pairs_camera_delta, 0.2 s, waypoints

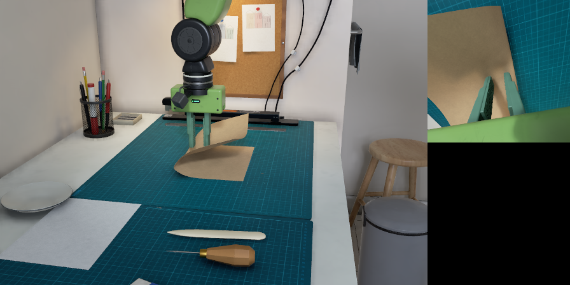R -32 12 1067, 1 95 32, -98 -5 20, 22. Base. Camera 387, -1 -95 -32

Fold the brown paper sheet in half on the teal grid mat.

position x=-3 y=+0 z=+1 rotation rx=-0.1 ry=-6.2 rz=-2.1 grip=-14 | base forward=+0 left=+0 turn_left=+0.0
